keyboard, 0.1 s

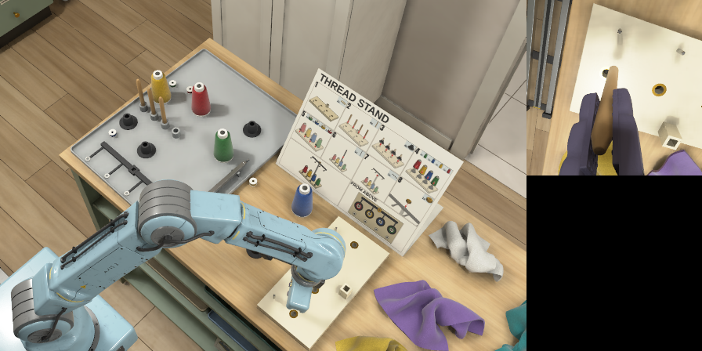R 95 1328 558, -24 97 5, 20 0 98, 11. Base. Camera 1464, 2 84 54, 100 -2 0

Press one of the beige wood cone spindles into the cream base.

> d1 f6 s3 x10
